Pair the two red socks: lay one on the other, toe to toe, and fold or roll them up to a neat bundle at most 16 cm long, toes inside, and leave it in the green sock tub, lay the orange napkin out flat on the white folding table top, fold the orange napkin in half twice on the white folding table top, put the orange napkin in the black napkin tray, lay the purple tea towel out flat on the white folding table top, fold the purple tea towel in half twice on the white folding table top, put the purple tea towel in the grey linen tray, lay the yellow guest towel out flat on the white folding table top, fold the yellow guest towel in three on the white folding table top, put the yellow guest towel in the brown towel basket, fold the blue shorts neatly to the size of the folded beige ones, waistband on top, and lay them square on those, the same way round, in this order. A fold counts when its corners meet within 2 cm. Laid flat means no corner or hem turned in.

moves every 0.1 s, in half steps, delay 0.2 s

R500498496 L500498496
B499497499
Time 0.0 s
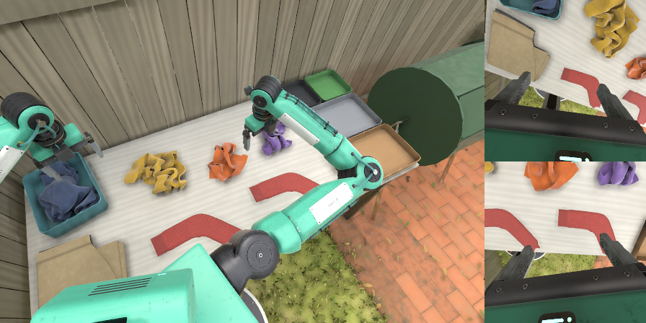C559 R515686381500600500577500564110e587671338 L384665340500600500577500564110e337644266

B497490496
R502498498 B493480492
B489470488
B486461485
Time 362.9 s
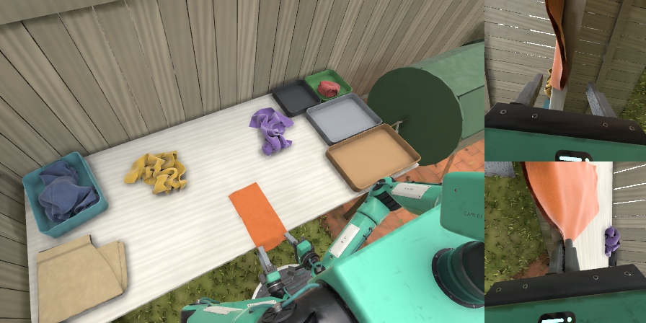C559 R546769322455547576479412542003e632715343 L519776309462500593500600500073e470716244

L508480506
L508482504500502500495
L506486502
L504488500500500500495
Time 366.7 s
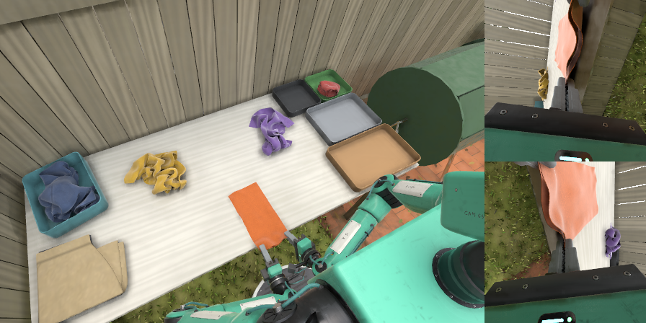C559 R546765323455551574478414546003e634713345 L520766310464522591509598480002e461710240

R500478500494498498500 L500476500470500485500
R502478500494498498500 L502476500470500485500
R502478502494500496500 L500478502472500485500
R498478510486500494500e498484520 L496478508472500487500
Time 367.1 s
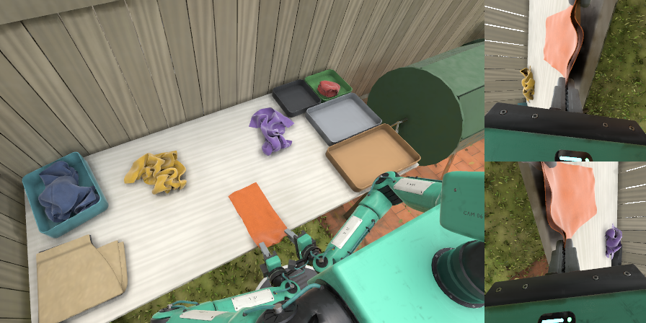C559 R545761324456555571476417549003e634711348 L520761311468545584520589460002e454705241

R492476516478500490500 L490476516472500487500
R490476520474500487500 L490474518474500487500
R490476518474500487500 L492474518474500487500
R492474518474500487500 L492472516474500487500e475468529
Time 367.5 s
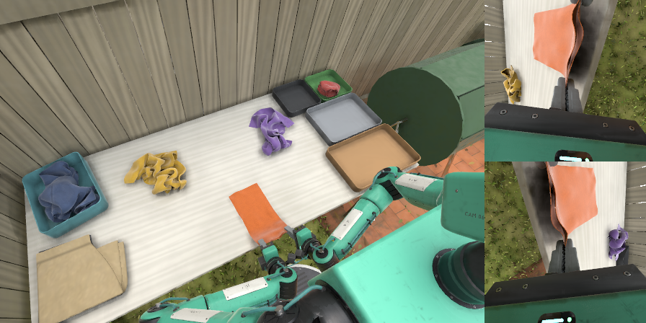C559 R544756326459564565472423557003e635708352 L518756313474564572528577442002e448699242

R492474518474500487500 L492474516474500487500
R492472520474500487500 L490474518474500487500
R490474518474500487500 L490474520472500487500
R485478526472500487500 L485478526472500487500
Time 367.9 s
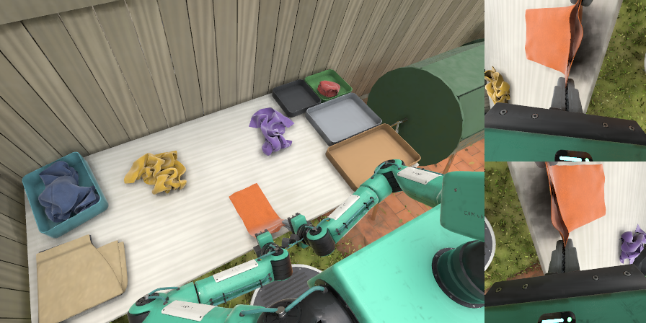C559 R542751330465579551465439571003e635704357 L516751317481579559535561429002e443693248

R483484534472500487500 L483486532474500487500
R481486540474500487500 L479488536474500487500
R479488540474500487500e483470528 L479488536474500485500
R477488540474500487500 L481486536472500485500
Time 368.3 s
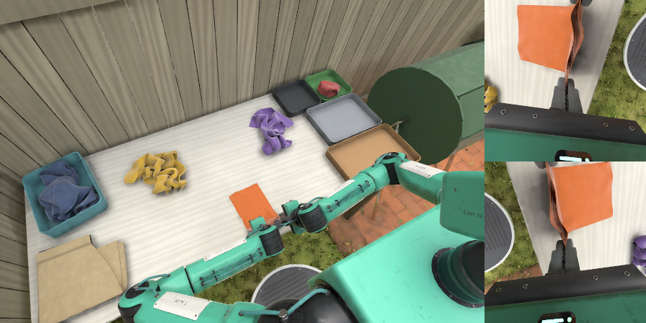C559 R539747336474590534460458581003e634699362 L513747322489590542539543419002e439687254

R479488538474500487500 L481486538472500487500
R481488538474500487500 L481486538474500487500
R481486540474500487500 L483488538474500487500
R479494540476500489500 L483496540476500487500
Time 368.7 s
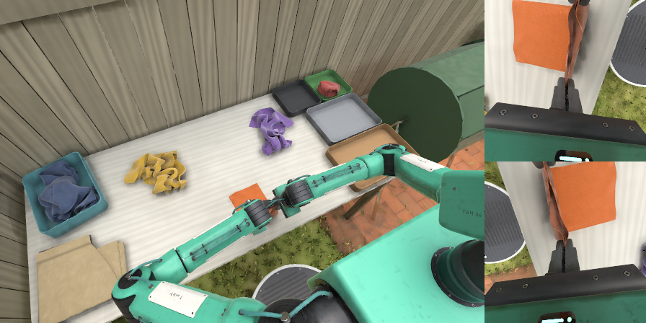C559 R534745344483597516457478588003e631694367 L508745330498597523543522412002e437680261

R479504540478500490500 L481504540478500490500
R481510540478500490500 L479508540478500490500
R481510540478500490500 L479510540480500490500
R479512540480500490500 L479512540480500492500e517494542
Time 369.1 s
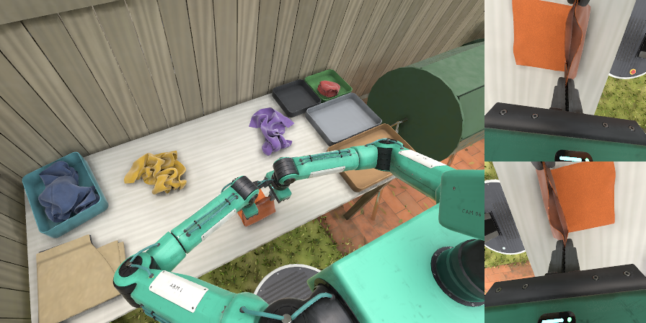C559 R529744353491600498456498590003e626691370 L504744339507600506544502410002e438677268

R479512540482500492500 L479512536480498492500e519496544
R483516534484500492500 L481516530482498492500
R487522526484500494500 L485520524486500492500
R490524522486500494500 L488524520486500494500
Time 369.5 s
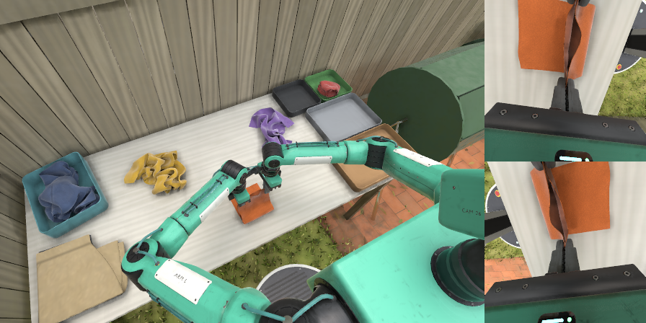C559 R525747362499598482456515589003e618689370 L499747348514598490544485411002e441676276

R490524522486500494500 L490524520486500494500
R489524524488500494500 L488526522486500494500
R492524522488500494500 L490524522488500494500
R496514512 L494514514
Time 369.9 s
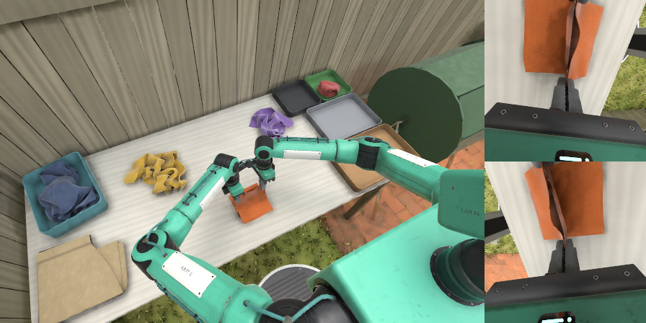C559 R522752367504596471457528586003e611689369 L496752353520596479542472414002e446678282

R500504504 L498504502498500500500
hold
hold
hold
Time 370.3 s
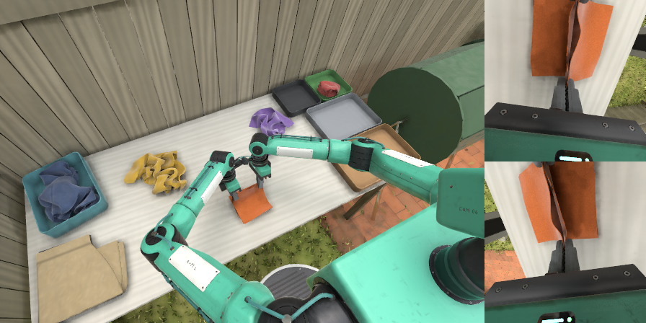C559 R520756371507594466458534584003e606688367 L494756356523594474541466415002e449680286

R500508504496500498500 L500508504496500500500
R498516508492500496500 L498516510492500498500
R498520512490500494500 L496522512488500496500
R498520510490500494500 L496520512490500496500
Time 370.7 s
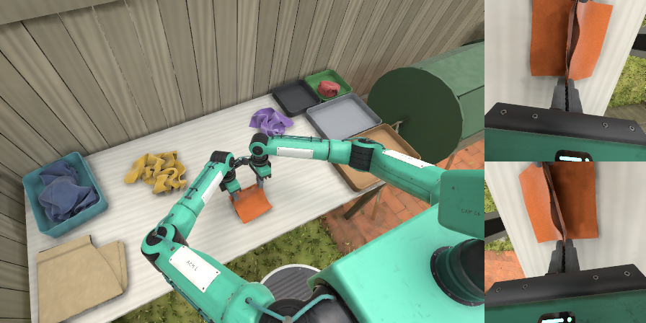C559 R520756371507593465458535584003e605688367 L494756356523593473541465416002e450680287

R500522508490500496500 L498520510490500496500
R500522506492500496500 L500520508490500496500
R500520508492500496500 L500520506490500496500
R498518506490500496500 L500518504492500496500
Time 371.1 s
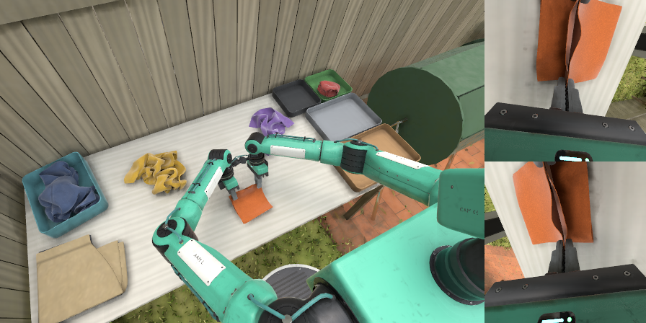C559 R519761373511590458460543581003e598688364 L493761359526590465540457419002e456682292

R498518504490500494500 L500516504490500496500
R498516502492500494500 L498514504490500496500
R500508502 L500508502
R504500500498500500500 L502502500
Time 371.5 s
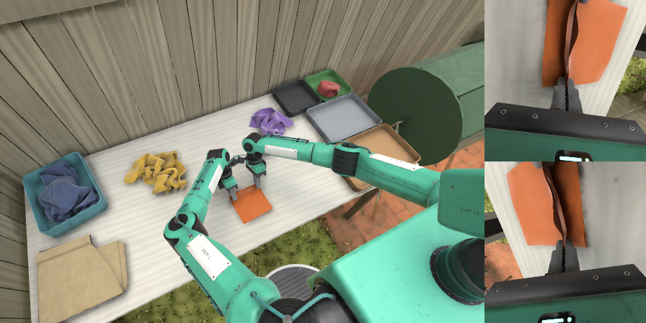C559 R518766375514586451462551577003e588686360 L493766361530586459538450423002e462684297

hold
R504498496
hold
R502498498500500500506 L500498500500500500514
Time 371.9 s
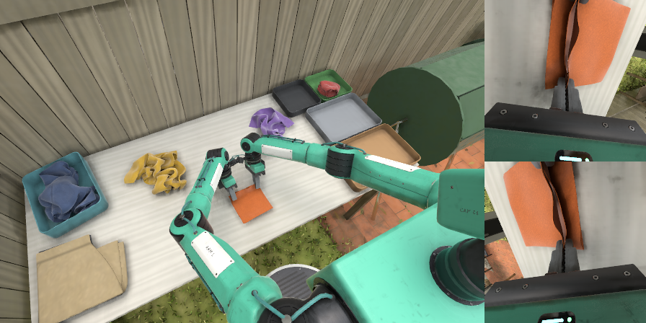C559 R518767375515584449462553576003e584685358 L492767361531585457538447424002e465684299

R502494500 L500496500500500500506
R502492498500500500508 L502494498500500500507
R502492498 L502494498
R502494500500500500507 L500494500500500500507
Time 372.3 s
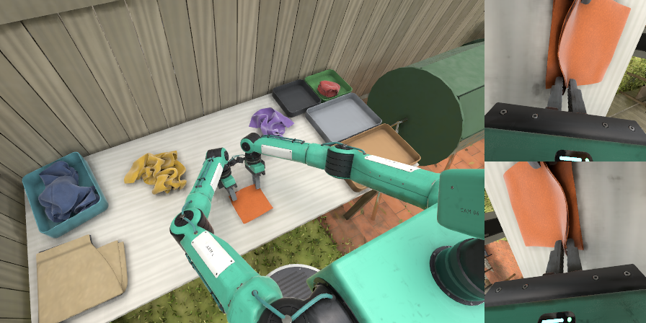C559 R518767376516584449463553576007e583685358 L492767361531585457538447424007e465684299

R502494500 L500494500
R502492500502500500500 L500494502
R500492504504500502500 L498492506502500500500
R498490510504500502500 L498490510504500502500
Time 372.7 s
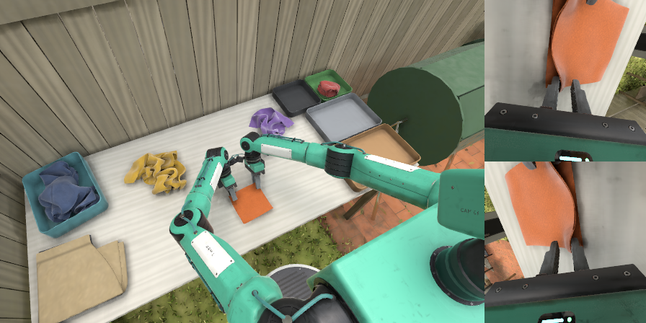C559 R518767376516584449463553576021e583684358 L492766362531585457538447424020e465684299

R498490514504500502500 L496492512504500502500
R496490512504500502506 L496492512504500502503
R496490510504500502500 L496492512506500502500
R496488510504500502500 L494490514
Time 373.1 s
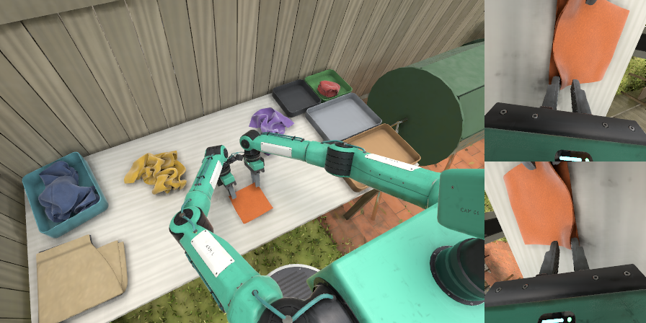C559 R517765378515586451462551577021e583683359 L491765364530586458538449423020e465683300

R496488512504500502500 L494490514504500502500
R496486510508500504503 L498486514508500504507
R498476506516500508500 L500474506516500508500e470484487
R504466500522500512505 L500464500522500512505
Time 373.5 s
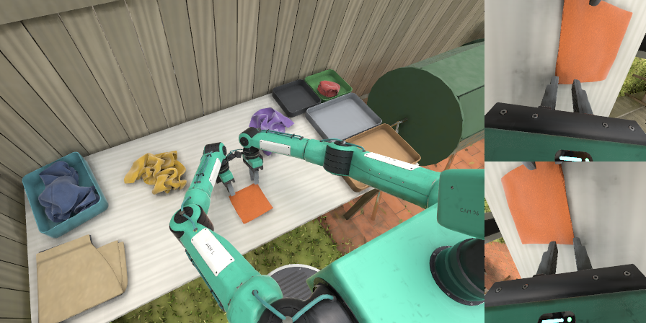C559 R515764381514587453461548579027e581681359 L489764367529587461539452421023e465682301

R504456496526500513500e577504540 L502458496526500515500
R504456494528500513506e565496535 L504456496528500513505
R502454498528500515500 L502454498528500513500
R502458500524500515500 L500460498526500513500
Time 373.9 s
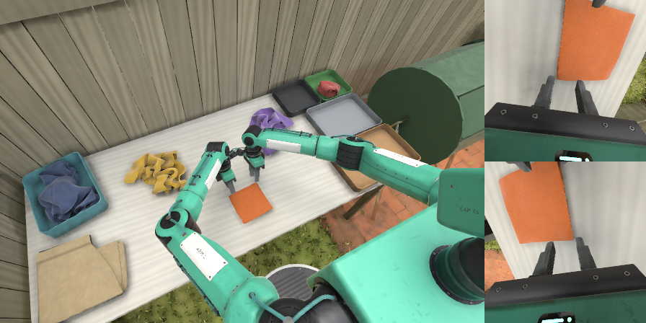C559 R515757382507594467458533585035e595684366 L489757368522594474542467415035e456678295

R502474500516500508500 L502474498516500508500
hold
L502498500
hold
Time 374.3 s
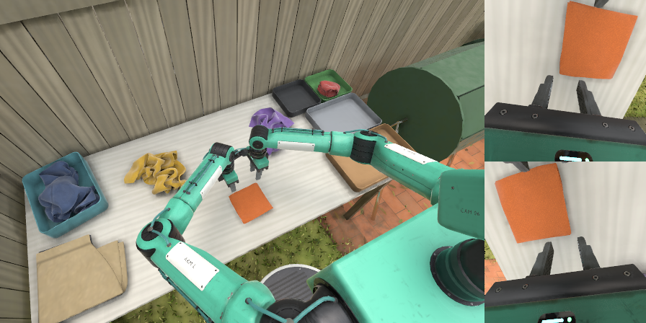C559 R515749382499599484456514589041e606682371 L489749368513599492544487411040e447675288

R502498496500500500512 L500498494502500500503
R498502482504500500500 L495494470508500504500
R497508466508500500517 L489492444514500508500
R493514458512500500500 L485490432518500510500
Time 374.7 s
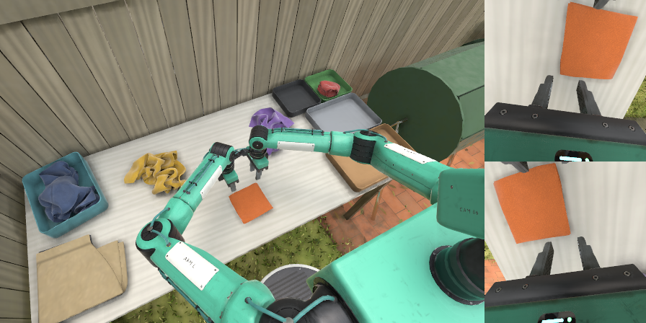C559 R515750382499599484456514589048e606683371 L489749368513599492544487411043e447675288

R493514458512500498512 L485488432518500512505
R493514460510500498500 L485488432518500512500e461484433
R495514462510500500513 L485490432518498510500
R497512460512500500500 L485490434518498510500
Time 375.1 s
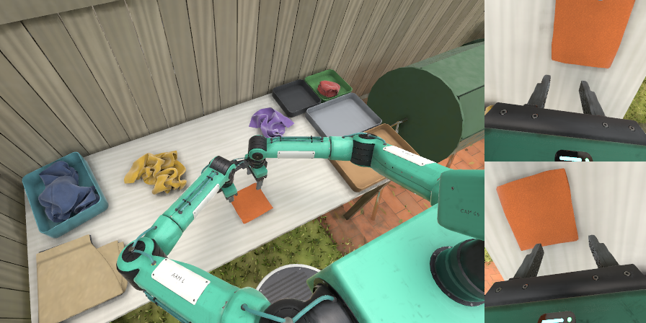C559 R513752374499600492456507590077e606685370 L486748355506600504544501410048e438673274

R497514458510498498500 L489492434518500510504
R497520464506498498500 L495498432518502512500
R499528472502500500500 L499504432520502510500
R498532478 L505506434520502510500
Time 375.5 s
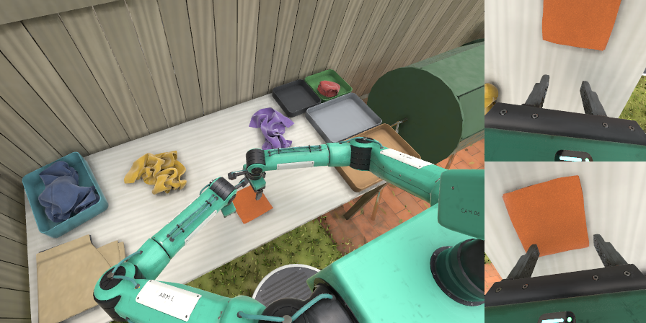C559 R512756366500600499456501590090e604687367 L483746341498598517544516412052e431670258

R496532478 L507506434520502510504
R499532476 L507506432520502510500
R500532478 L507504436520502508500
R500528486 L507502460512500506500
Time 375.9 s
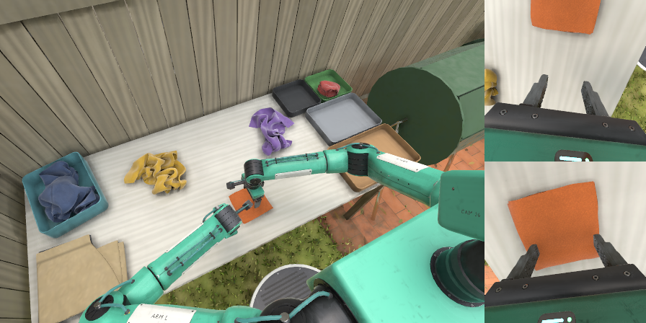C559 R511762361500600500456500590090e602691364 L483747327490594532541533415056e429670243

R502524496 L504500486504500502500
R502514502
R502506502
hold
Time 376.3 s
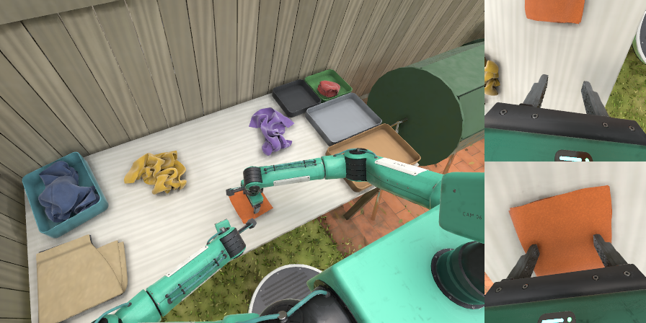C559 R510769358500600500456500590090e601694361 L484748318487590541539542418056e428670233

R504500498
hold
hold
hold
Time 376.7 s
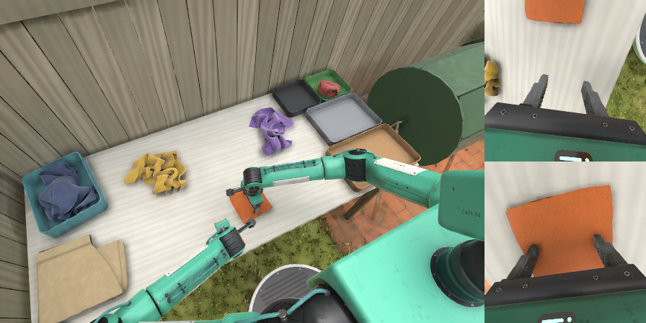C559 R510770358500600500456500590090e601694361 L484748318487591540539542418056e428670233

hold
hold
L504496498
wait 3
R506498494500490500500
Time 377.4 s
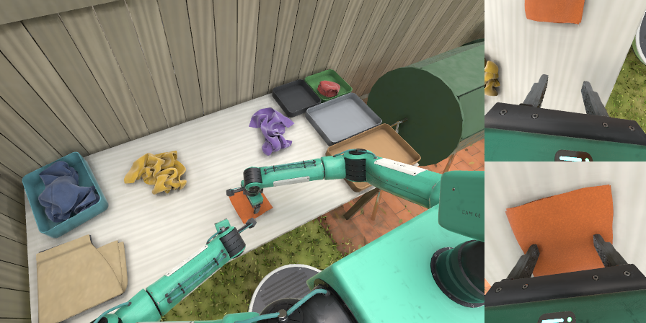C559 R510770358500600500456500590090e601694361 L484748318487591540539542418056e428670233

R508498490500480500500
R508498488500476500500e500490508
R506498488500474500500
R506498488500474500500
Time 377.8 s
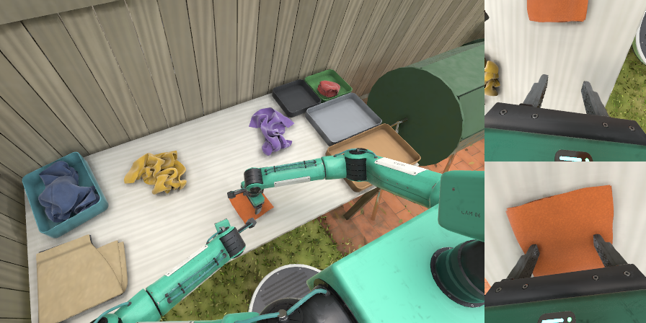C559 R511770357500600500448500585090e602694361 L484748318487591540539542418056e428670233

R508500488500476500500
R508498488500476502500
R506500488500474502500
R506500490500476500500
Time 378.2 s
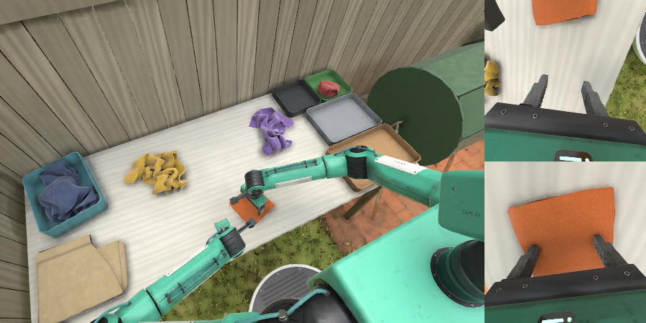C559 R512770355500600500433500574090e602692362 L484748318487591540539542418056e428670233

R508498490500478500500
R506500494500486500500
hold
hold
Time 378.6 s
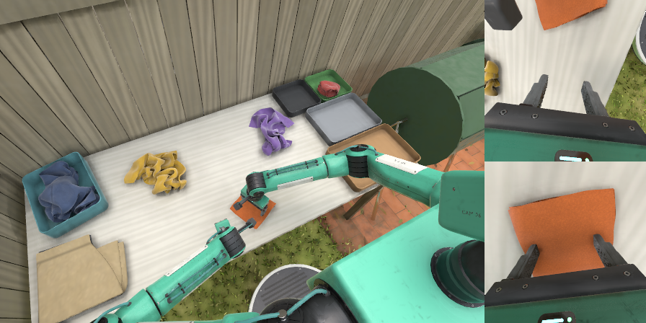C559 R513770352500600500421500562090e603691363 L484748318487591540539542418056e428670233

R504498494500488500500 L512502492506500502500
R508498490500476500500 L522506484512500504500
R510498486500472500500 L526508481514500506500
R510498486500472502500 L526508481514500506500
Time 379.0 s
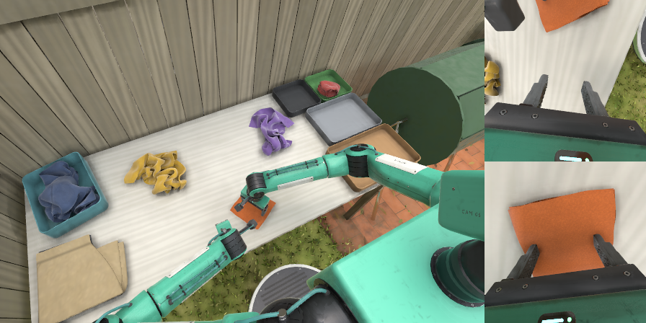C559 R513770352500600500417500556090e603691364 L485748317486589543538545419056e429671233

R508500486500470502500 L526508481512500506500
R508500488500470500500 L526508481512500506500e510520496
R506498488500472500500 L524506483514500506500
R506498488500472500500 L524506483514500506500
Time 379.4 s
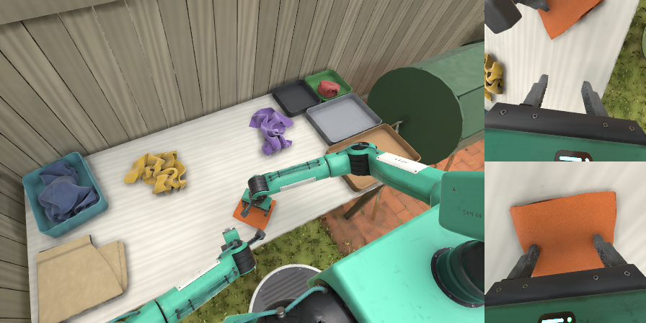C559 R515770349500600500407500537090e604690365 L490750313482584551536554424056e431675230

R506498488500472500500 L524508481512500506500
R508498488500472500500 L524506481512500506500
R508500488500472500500 L524508481514500506500
R508500488500472500500e496488508 L524510481514500506500
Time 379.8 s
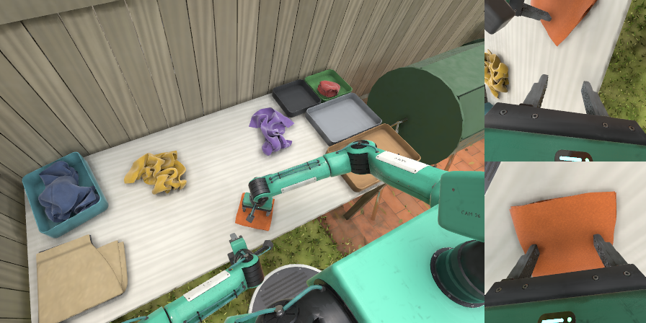C559 R516770347500600500401500517090e603689366 L495752309479578559534562429056e433680228

R508500486500470502500 L524508481512500506500
R510500486500470502500 L524506481512500506500
R510500488500472500500 L526506481514500506500
R510500488500472500500 L526508481514500506500
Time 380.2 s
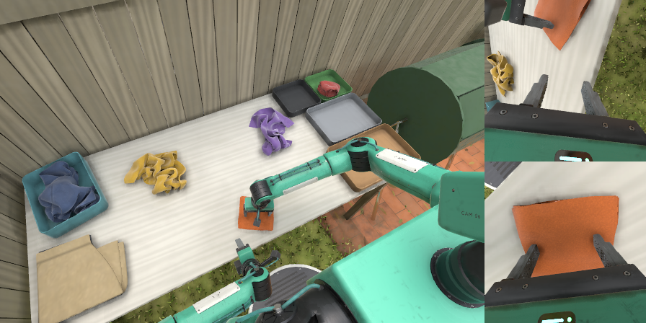C559 R517770344500600500400500495090e603687367 L500754305475571566531570436056e437685225

R508500486500472500500 L524508481512498506500
R508500486500472500500 L524508481512500506500
R508500488500472500500 L526508481514500506500e520522498
R508500488500472500500 L526510481514500506504
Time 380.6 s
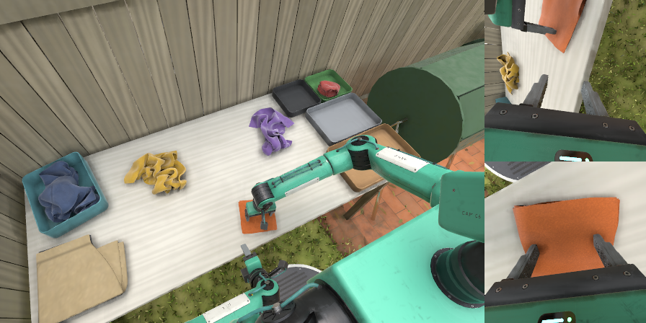C559 R519770341500600500403500475090e603686368 L505756301472563572528577443056e441691222

R510500484500482500500 L524516489514500508500
R512500478 L526524497516500508500
R513500476 L526524501518500508500
R513500474 L526524501518500508500
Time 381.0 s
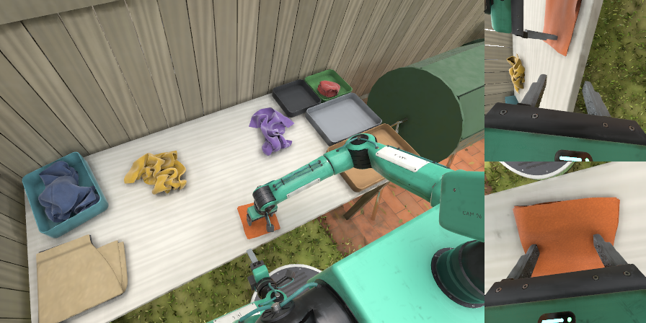C559 R520770339500600500409500459090e603684369 L509759298469554578524584451060e446696222

R513500474 L524524503516500508500
R513500476 L524524503516500508500
R514500478 L524524501516500508500
R514498478 L526526501516500508500
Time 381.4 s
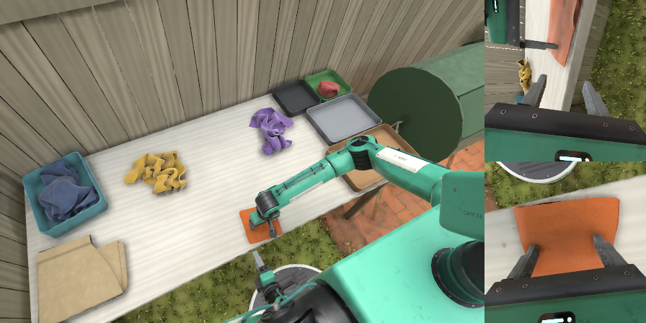C559 R523770333500600501409500459090e603686368 L514765299466542584518591463060e453703222

R515498476 L526526501516500508500
R513500476 L524522503516500508500e534528517
R508500486 L514514500510500504500
hold
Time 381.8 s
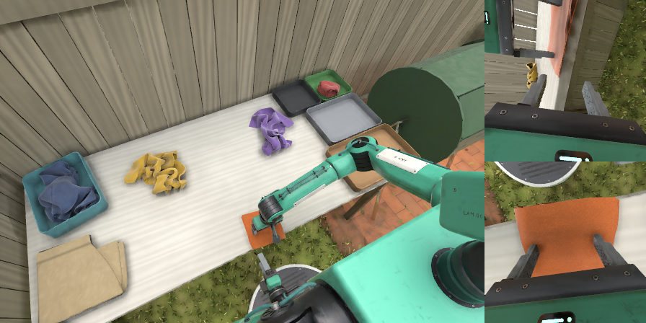C559 R525770329500600500409500460090e604687368 L519771299464529589512596474060e461710224

hold
hold
hold
hold
R504500498500496502500
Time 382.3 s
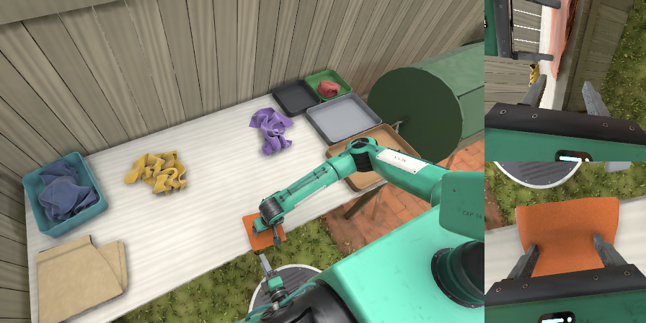C559 R526770328500600500409500460090e605687368 L520772299464526590512597477060e464712225

R504500496500494502500
R504500494500492500500
R504500494498490500500
R504500494498490500500
R506500496500492500500
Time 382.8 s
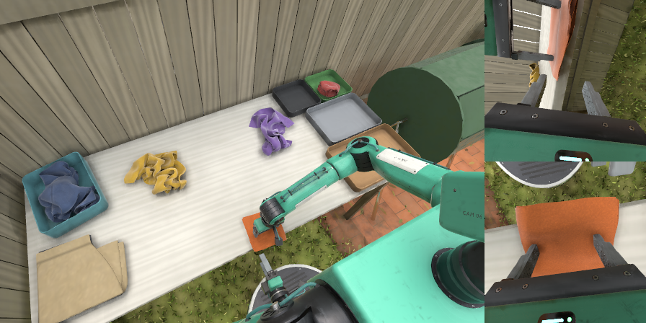C559 R526770327500600500410500456090e605687368 L520772299464526590512597477060e464712225

R504500494500492500500
R504500494500492500500
R502500496
hold
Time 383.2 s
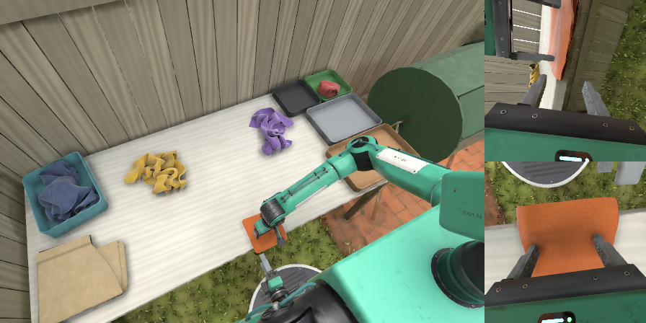C559 R527770326500600500413500450090e604686368 L520772299464526590512597477060e464712225

hold
hold
R502482498
R502466500
R502456500
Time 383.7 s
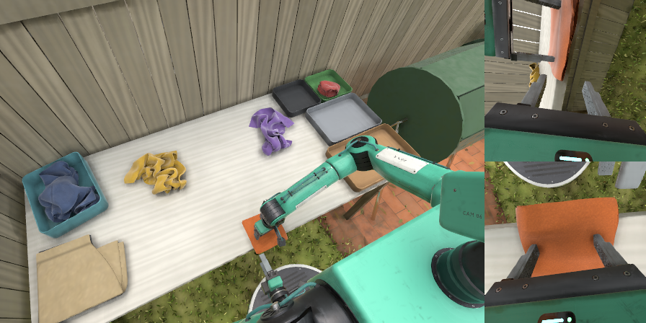C559 R527770326500600500414500448090e604686368 L520772299464526590512597477060e464712225

R504458500500502502497
R510470500498514506500
R518484502498526508497
R522490502498532510500
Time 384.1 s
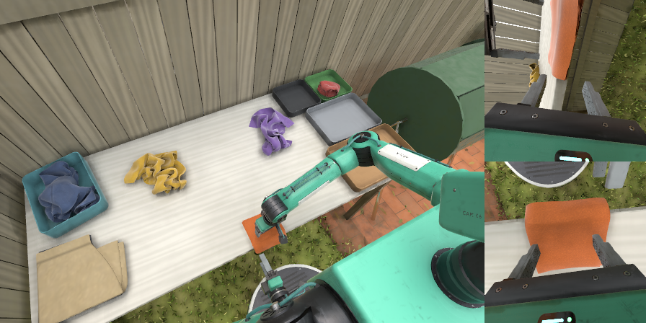C559 R527761326499600500413499450087e605683371 L520772299464526590512597477060e464712225

R524488501496534510497
R524490503496534510500
R524490505498534510497
R524490503498532510500
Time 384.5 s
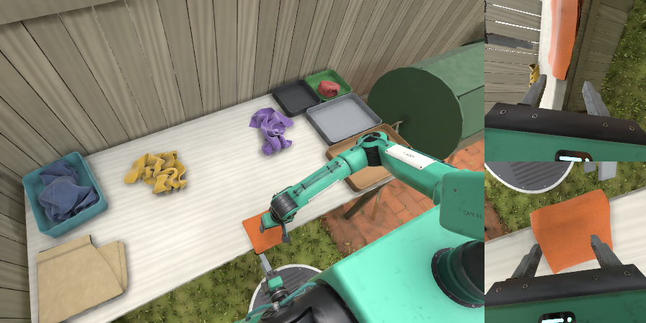C559 R531759327492600498404492472081e614685372 L520772299464526590512597477060e464712225

R524490503496532510500
R524490503496534510500e546508497
R524490505498534510495
R524490503498532510500
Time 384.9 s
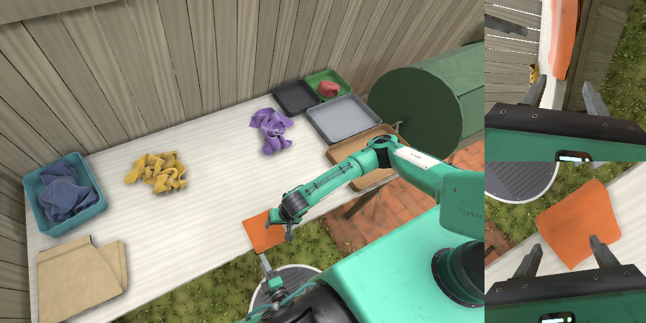C559 R536757328484599499401484496078e624688371 L520772299464526590512597477060e464712225

R524492503498532510497
R524492505498534510500
R522492504498534512500
R518498496504530514500
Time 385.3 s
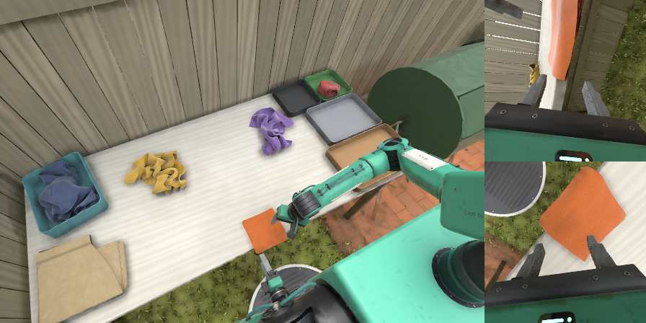C559 R541755329477597502405477521070e634690370 L521772299464526590512597477060e464712225

R514504490510526516497
R512508486514524518500
R514508486514524518500
R514508484514524518500
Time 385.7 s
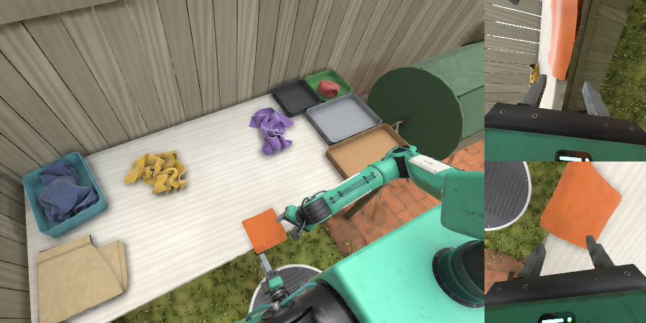C559 R544755328468594511415466540067e643695365 L521772299464526590512597477060e464712225

R514508486516526516497
R514508486516526516500
R514506486514524518500
R514508488514524518500
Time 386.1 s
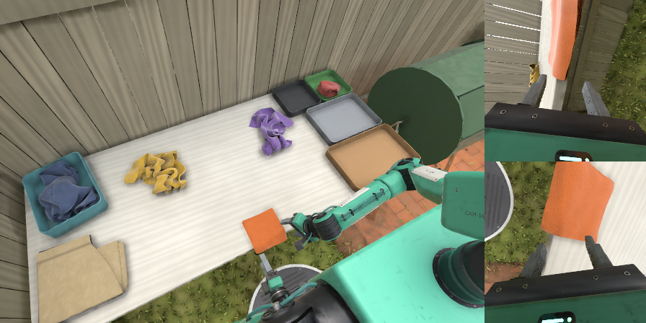C559 R547757325460587528429451550064e649702357 L521772299464526590512597477060e464712225

R516508488514526518497
R516506486514526518500e511528458
R516506486516526518500
R514506486516524518500
